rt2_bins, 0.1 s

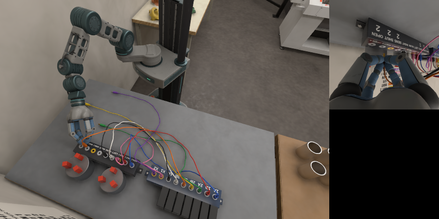R 690 197 103, 48 66 -58, -35 75 56, 8, tips 0 -13 158, 13 0 158, 0 14 158, -14 0 159. Base. Camera 672 662 806, -42 -36 -83, -67 74 2

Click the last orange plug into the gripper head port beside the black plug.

0 125 137 126 128 128 128 255 128 128 128 128 128 128 128 128 128 129 128 128 128 128 128
